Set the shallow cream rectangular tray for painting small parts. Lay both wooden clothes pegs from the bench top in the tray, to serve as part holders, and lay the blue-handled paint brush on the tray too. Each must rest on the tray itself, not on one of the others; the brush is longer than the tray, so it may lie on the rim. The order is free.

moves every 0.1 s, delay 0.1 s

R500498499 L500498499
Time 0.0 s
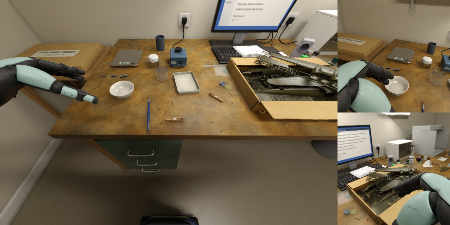C551 R566521281473567569590493542081t513490603i518589604m503589605e625510220 L460535296559567546562499421081t513510603i518411604m503411605e383500222

R500494498e499495496 L500494498e502494498
R500486496501500500500e499484491 L499485496501500500500e505480490
R500477494e499474487 L499476495e510464484
R500474495501500500500e498468486 L500473495501500500500e513457484
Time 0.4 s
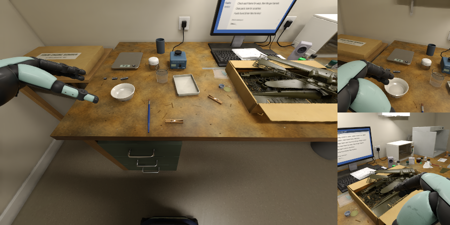C550 R566521283473567569590493542081t513490603i518589604m503589605e625511220 L460535297559567546562500421081t513510603i518411604m503411605e384501222

R501477498e497467485 L499477498e514458488
R501483502e496467485 L499484502e514460493
R500492504499500500500e496474488 L499493504499500500500e512470498
R500500503e497488495 L499500503e507487501
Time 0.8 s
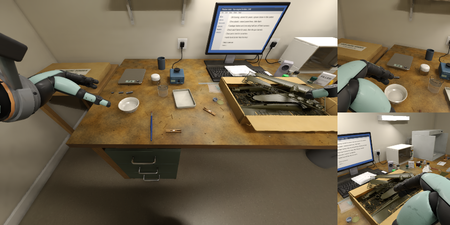C546 R566527292473566570591493542081t513490603i518589604m503589605e623512223 L460541306559566546562500421081t513510603i518411604m503411605e390498225

R500501501499500500500
hold
L500496498500500500500
L500497497
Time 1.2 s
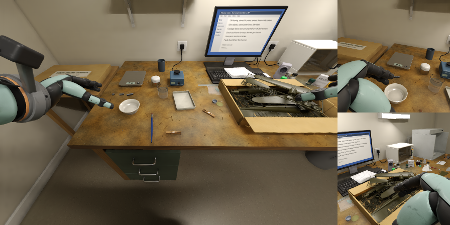C546 R566528293473568569591493542081t513490603i518589604m503589605e623509221 L460543307559567546562499421081t513510603i518411604m503411605e391495225

hold
R500498499i499500500m500490501
Ri497500500m500463490
Ri496500500m501451469
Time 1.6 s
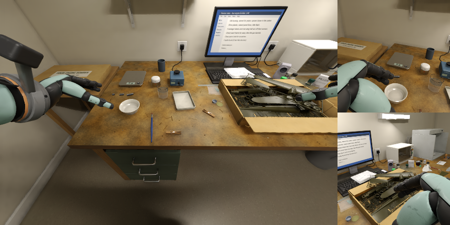C546 R566528293473567569591493542081t513490603i517589604m503583606e623509222 L460543307559567546562499421081t513510603i518411604m503411605e391495226

Ri496500500m502463462
Rm501483471
hold
Rm500498494
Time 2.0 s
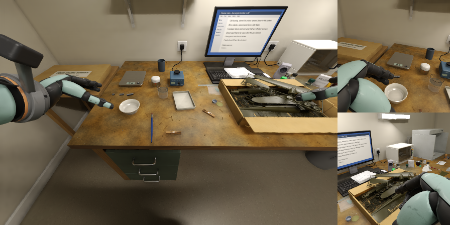C546 R566528293473567569591493542060t513490603i513588604m505537568e623509221 L460543307559567546562499421081t513510603i518411604m503411605e391495225

Rm500500496
hold
R498500499500499503500
R495503501499498508500
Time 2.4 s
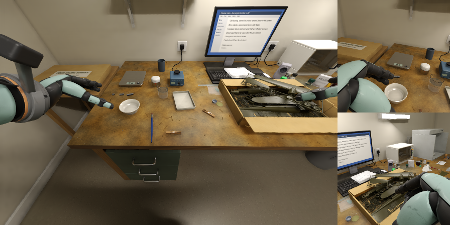C546 R566528293473567569590494542060t513489603i513588604m505537563e623509221 L460543307559567546562499421081t513510603i518411604m503411605e391495225

R492507503497497513500
R487510503495497519500e505508504
R482511503493496526500e506510504
R476511502491496533500e508516507
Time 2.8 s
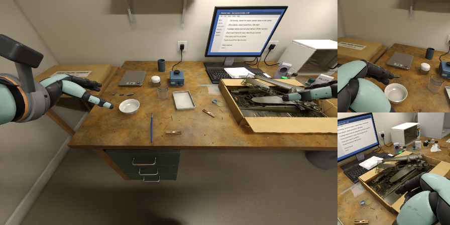C546 R560532294454562563587518545060t513489603i513588604m505537563e625512223 L460543307559567545562499421081t513510603i518411604m503411605e391495225

R471509501488496540500e509520509
R468505500485498548500e510525511
R465497499480500555500e512527511
R466488499475502561500e510529512
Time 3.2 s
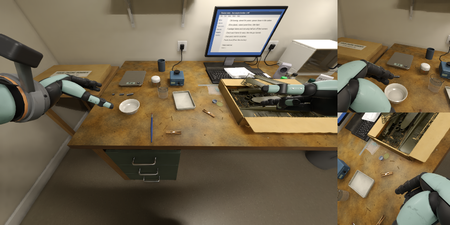C546 R546535295420531552554575538060t513489603i513588604m505537563e628520227 L460543307559567546562499421081t513510603i518411604m503411605e391495225

R470477501470504567500e509533513
R478467505463506571500e508535514
R491461513457507574500e506538515
R506460523452507576500e504540515
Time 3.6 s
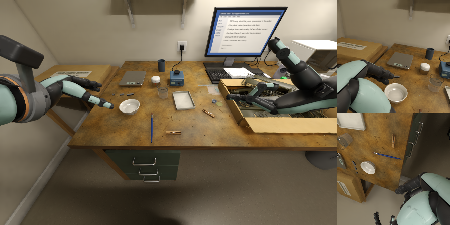C546 R534522297424473559460591490060t513489603i513588604m505537563e632533232 L460543307559567546562499421081t513510603i518411604m503411605e391495225

R522465534448506577500e502541515
R535477544445505577500
R545494552444505577500
R550515556444506576500
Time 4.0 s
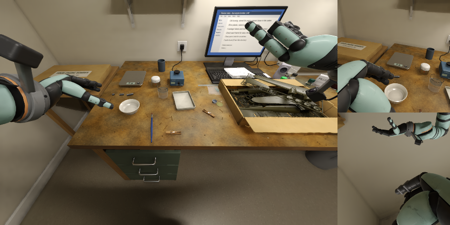C546 R547510315470475592409477465060t513489603i513588604m505537563e633548237 L460543307559567546562499421081t513510603i518411604m503411605e391495225

R549536555446507573500e492539514
R544555550449508568500e491535512
R536569541452511563500e489533511
R526577530455513556500e488531510
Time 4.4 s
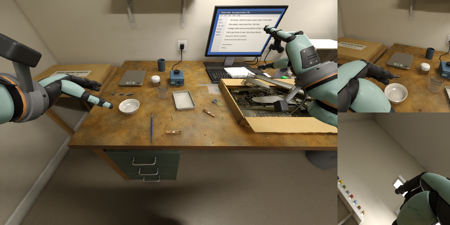C546 R568530339478531592484405528060t513489603i513588604m505537563e630564242 L460542307559567545562499421081t513510603i518411604m503411605e391495225

R516579518458514549500e487528510
R507578509461515541500e488525509
R500571501466514533500e488520508
R497562495470513527500e489517507
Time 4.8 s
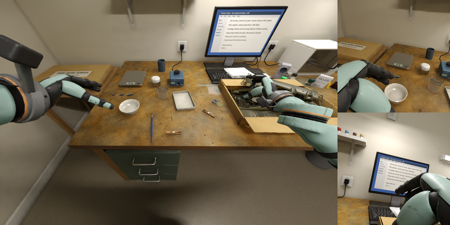C546 R573567346461561569550451571060t513489603i513588604m505537563e625577246 L460543307559567546562499421081t513510603i518411604m503411605e391495225

R495550491475511520500e491514507
R494538490480508514500
R495526492485506509500
R497514494491504505500
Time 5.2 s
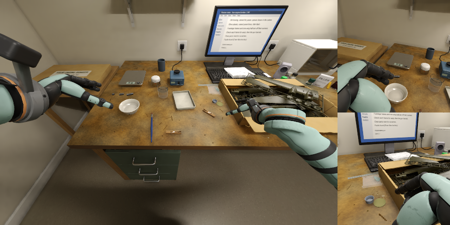C546 R571588342451569553569494572060t513489603i513588604m505537563e622584247 L460542307559567545562499421081t513510603i518411604m503411605e391495225

R498505497496502502500
R499500498
hold
hold
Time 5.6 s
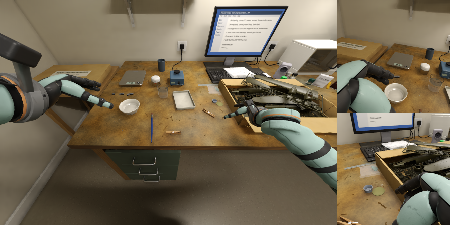C546 R571591341450571550571500570060t513489603i513588604m505537563e621585248 L460542307559567546562499421081t513510603i518411604m503411605e391495225

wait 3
R500497499
R500496498
hold
hold
R499499500i500499500
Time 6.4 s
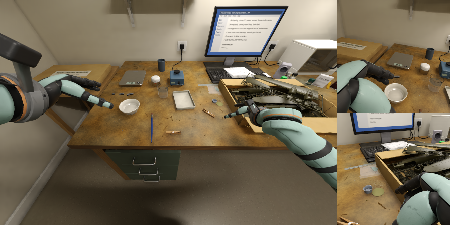C546 R571590341450571550571500570060t513489603i513588604m505537563e621584248 L460542307559567546562499421081t513510603i518411604m503411605e391495225

R497502502t500506501i500494501
R494505504t500511501i500489501
R493506505t500512501i500490500
R493506505t500513500
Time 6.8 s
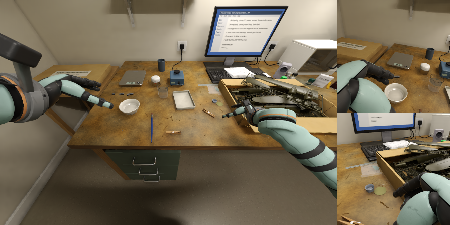C546 R569592342450571550571500570047t513497604i513577607m505537563e620586249 L460542307559567546562499421081t513510603i518411604m503411605e391495225

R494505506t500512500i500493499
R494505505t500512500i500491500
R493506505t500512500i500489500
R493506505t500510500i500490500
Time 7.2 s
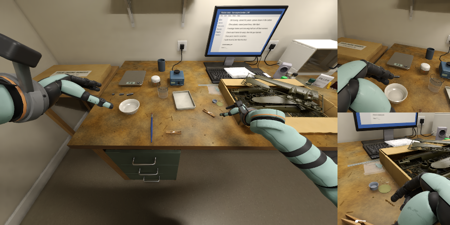C546 R566595345450571550571500570028t513512605i513567606m505537563e617588251 L460542307559567546562499421081t513510603i518411604m503411605e391495225

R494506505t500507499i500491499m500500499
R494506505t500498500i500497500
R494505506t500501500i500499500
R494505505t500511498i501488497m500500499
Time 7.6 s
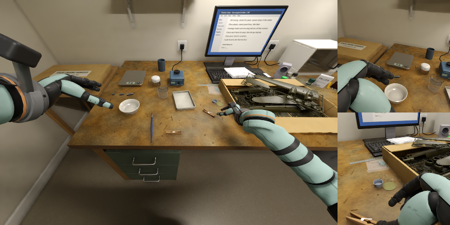C546 R563599348450571550571500570017t513518604i513559605m505537562e614591253 L460542307559567546562499421081t513510603i518411604m503411605e391495225

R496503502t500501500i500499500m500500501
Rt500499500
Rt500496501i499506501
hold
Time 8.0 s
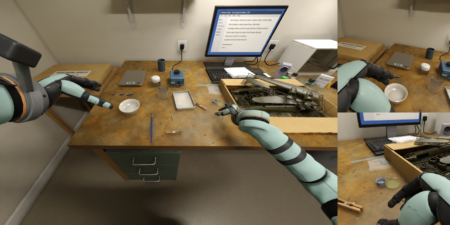C546 R562600349450571550571500570014t513521604i513557605m505537563e612592255 L460542307559567546562499421081t513510603i518411604m503411605e391495225

R499498501
R493499510
R487500520
R480503528
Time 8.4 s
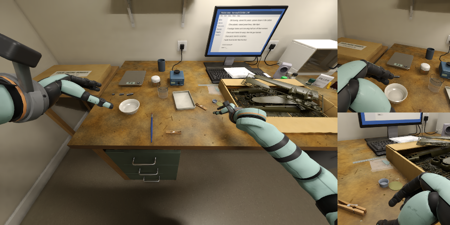C546 R560601353450571550571500570015t513520605i513559605m505537563e610592257 L460542307559567546562499421081t513510603i518411604m503411605e391495225

R477506532
R478509529
R482511522501500500500e479499517
R488511514
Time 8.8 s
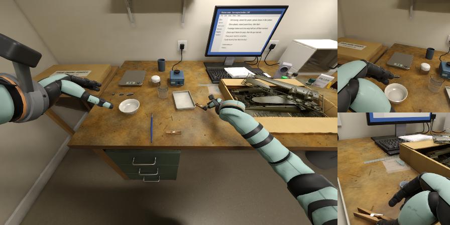C546 R551605365450571550571501570015t513520605i513559605m505537563e599593267 L460542307559567546562499421081t513510603i518411604m503411605e391495225

R493510508
R496508505
R497506502
R498503500
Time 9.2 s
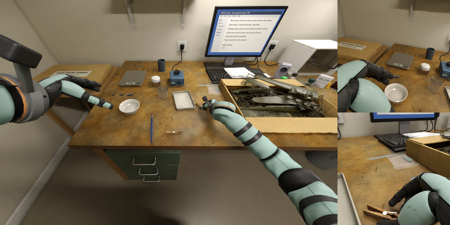C546 R548609370450571550571500570015t513520605i513559605m505537563e594594270 L460542307559567546562499421081t513510603i518411604m503411605e391495225

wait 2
Rt500504500i500498500
Rt500506500i500495500
Rt500506500
Rt500505500i500495500
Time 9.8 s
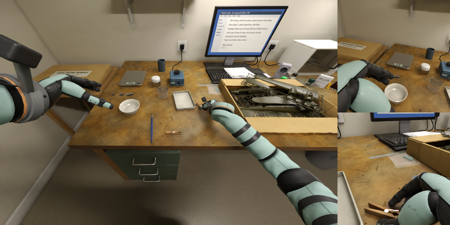C546 R547610370450571551571500570012t513523605i513557605m505537563e594594270 L460542307559567546562499421081t513510603i518411604m503411605e391495225

Rt499505500i500495500
Rt499505500i500495500
Rt500505500i501495500
Rt500502499i500498499
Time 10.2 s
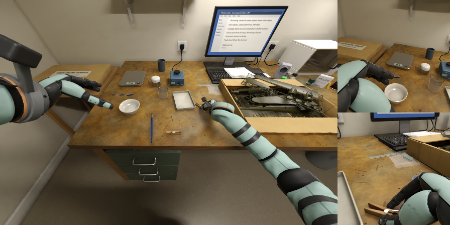C546 R547610370450571551571500570003t513528605i513551606m505537563e594594270 L460542307559567546562499421081t513510603i518411604m503411605e391495225

Rt500505498i501494498m500500498
Rt500506498m500500497
Rt500504499i500496499
R500496499m500500497
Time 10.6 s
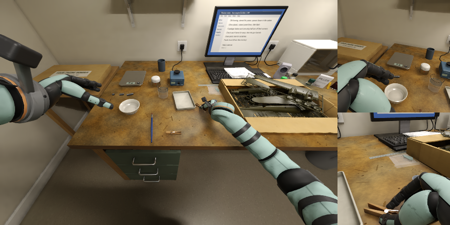C546 R547610370450571551571500570002t513529605i513550605m505537561e594594270 L460542307559567546562499421081t513510603i518411604m503411605e391495225

R500492499
R501488499m500500498
R501485498
R502481497
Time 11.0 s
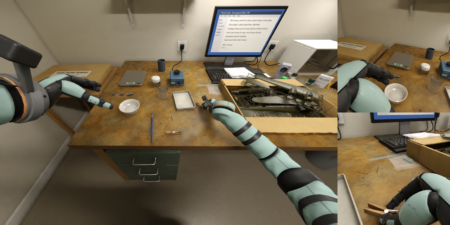C546 R547608370450571551571500570002t513529605i513550605m505537559e594594271 L460542307559567546562499421081t513510603i518411604m503411605e391495225

R502479497
R501486498
hold
hold
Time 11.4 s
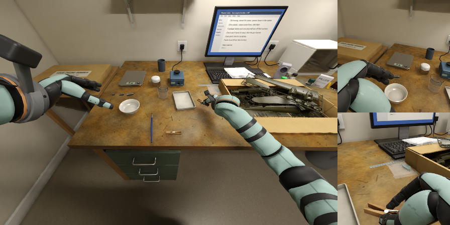C546 R548601369450571551571500570002t513529605i513550605m505537558e595592272 L460542307559567546562499421081t513510603i518411604m503411605e391495225

R500498499
R498497501500499500500
R489491510500498500500
R478486520500497500500e480485522
R468486528500495500500
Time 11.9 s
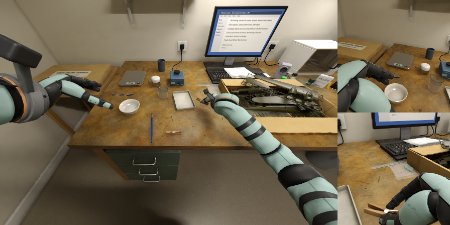C546 R546600371450571550570500571002t513529605i513550605m505537558e593591274 L460542307559567546562499421081t513510603i518411604m503411605e391495225

R463491533500494500500
R464501533500494500500t501505499i501496499m500500499
R467511530501494500500t501507498i501494498
R477518520501496500500m500500498
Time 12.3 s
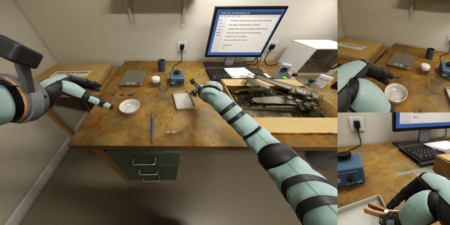C546 R531597385446571545564501577002t513529605i513550605m505537558e578582285 L460543307559567546562499421081t513510603i518411604m503411605e392495225

R487521511t501508498i501493498
R494518505m500500498
R498514501
R500509499t501506498i501494498
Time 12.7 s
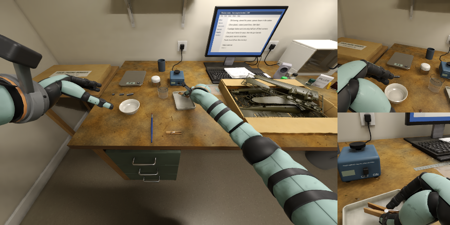C546 R524606392444571543561500579001t513530605i513550605m505537556e568580288 L460543307559567546562499421081t513510603i518411604m503411605e391495225

R501504498t500504499i500495499
R501501498m500500501
hold
hold
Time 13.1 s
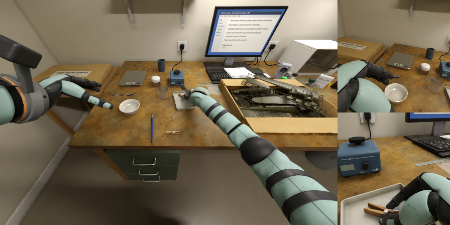C546 R524609392444571543561500579002t513529605i513550606m505537555e567581287 L460543307559567546562499421081t513510603i518411604m503411605e391495225

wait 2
Rt500502499i500498499
Rt499500500i500500501
Rt500499500i500501500
Rt500498500i500502500
Rt500498500i500503499
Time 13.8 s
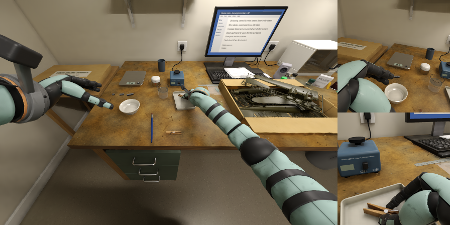C546 R524609392444571543561500579004t513528605i513551606m505537556e567581288 L460543307559567546562499421081t513510603i518411604m503411605e391495225

Rt500497500i500504500
Rt500496500i499505500
Rt499495500
Ri499504500
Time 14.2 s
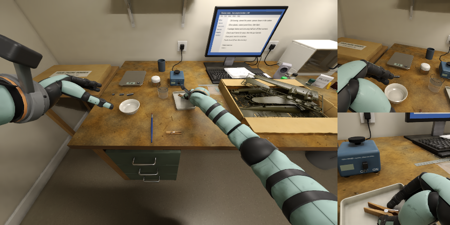C546 R524609392444571543561500579008t514525605i513554606m505537556e567581287 L460543307559567546562499421081t513510603i518411604m503411605e391495225

Rt500499500i499503500
R500496499t499497500i499505500m500500502
R500492499i499504500
R500485495t499499500i500501500m500501503
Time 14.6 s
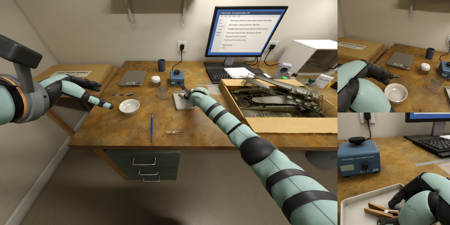C546 R523609392444571543561500579013t513522605i512558606m505537557e567581287 L460543307559567545562499421081t513510603i518411604m503411605e391495225

R501476488500499500500t500501500i501498500m500500502e512497500
R502473478500496500500i501497500m500500502e523501496
R502474465500491500500m500500502e532507489
R503479455500487500500t500498500i500501500e537510484
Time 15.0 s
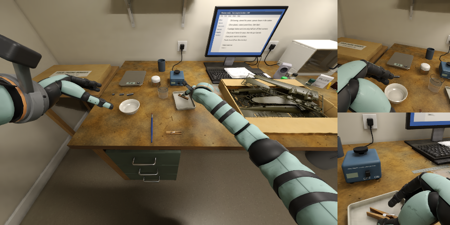C546 R524599385443571541558500581013t513522605i513557606m505537560e574581286 L460542307559567545562499421081t513510603i518411604m503411605e391495225

R503485450500484500500e539509481
R502492448499482500500m500500501
R501496447499481500500
R499498447499481501500 L500498499
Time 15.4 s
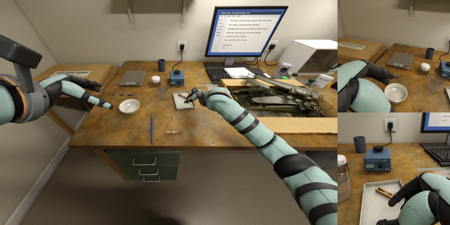C546 R524594363435571527537499593015t513520605i513559606m505537561e590586278 L460542307559567545562499421081t513510603i518411604m503411605e391495225

R498501447499482501500m500499501
R496505448499483500500
R494508450499483500500
R491509456499486501500
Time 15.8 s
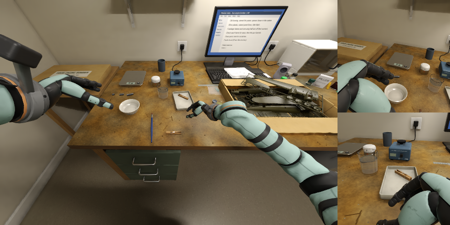C546 R523596340430571510513499599015t513520605i513559606m505537562e604588268 L460542307559567545562499421081t513510603i518411604m503411605e391495225

R489510465499490501500
R490508477499494500500
R494503490
R498500497
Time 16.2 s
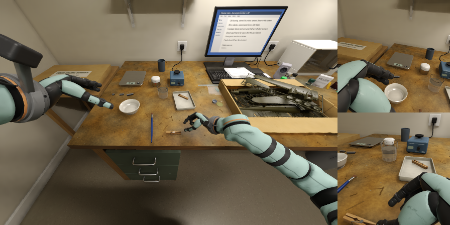C546 R519600327430571501501500600015t513520605i513559606m505537562e608591261 L460542307559567545562499421081t513510603i518411604m503411605e391495225

hold
hold
R491505498500501500500
R482511497
R479512498500501500500
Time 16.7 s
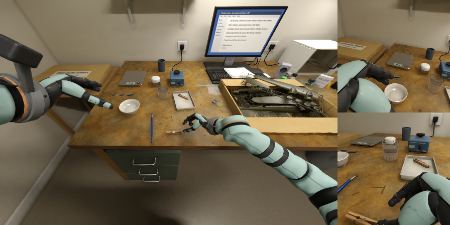C546 R517602327430571500501500600015t513520605i513559606m505537562e606592262 L460542307559567546562499421081t513510603i518411604m503411605e391495225

R480512498501502500500
R484511498
R489509498
R493507499
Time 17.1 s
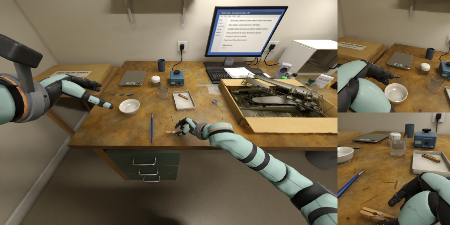C546 R509607326430571502503500600015t513520605i513559606m505537562e599598262 L460542307559567546562499421081t513510603i518411604m503411605e392495225

R496505499
R498503499
R500500499
hold
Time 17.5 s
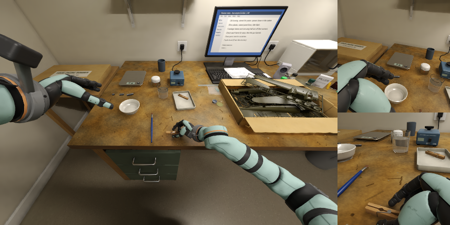C546 R506610326429571502503500600015t513520605i513559606m505537562e597600262 L460542307559567546562499421081t513510603i518411604m503411605e391495225

Rt499503500i500496500
Rt499505500i500494500
R500498499t499506500i500494500
R500496499t499505500i500494500
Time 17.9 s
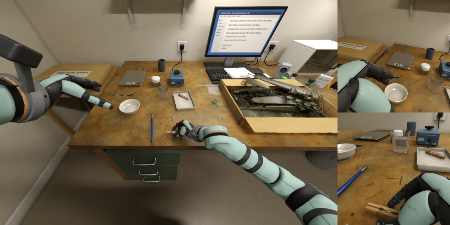C546 R507610326429571502503500600010t514523605i513555606m505536562e597600262 L460542307559567546562499421081t513510603i518411604m503411605e391495225

R500493499t499505500i500494500
R501489499t500505500i501493500
R501485499t500505500i501493500
R502481499t500506500i501493499
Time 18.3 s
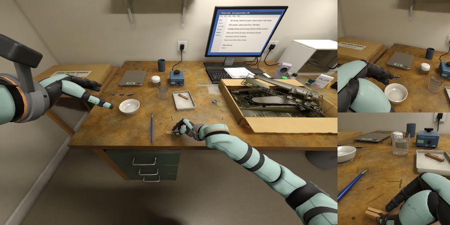C546 R507607326430571502503500600001t513529605i514548606m505536562e597599263 L460542307559567546562499421081t513510603i518411604m503411605e391495225

R503479499t500506500
R502485499t500506499
Ri501495498
Rt500508497i501491497m500500497
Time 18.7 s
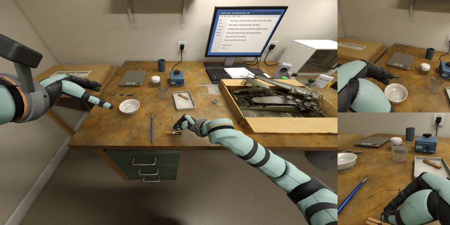C546 R507601326430571502503500600000t513534605i514543606m505536562e598596265 L460542307559567546562499421081t513510603i518411604m503411605e391495225

hold
R501499499t501507497
R505498499t501502499i501498499m500499500
R510498499t501493500i499509501m500500502
